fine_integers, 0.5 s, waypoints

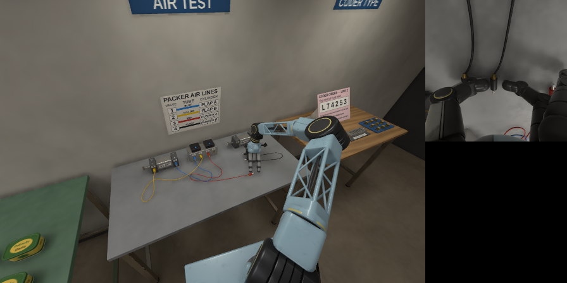R 767 -300 10, -2 12 -99, -99 14 4, 23, tips 0 -24 158, 30 125 157, 0 22 160, -30 125 157. Base. Camera 22 181 915, 73 -19 -65, -26 -97 0
76718,-29959,1013,-20176,23205,1654,2295,0,-2448,15807,3034,12457,15698,0,2177,15978,-3034,12473,15670,0,0,0

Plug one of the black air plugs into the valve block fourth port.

76902,-29925,469,-20325,23068,1741,2208,0,-2365,15825,3034,12461,15696,0,2215,15984,-3034,12563,15669,-11,1,0
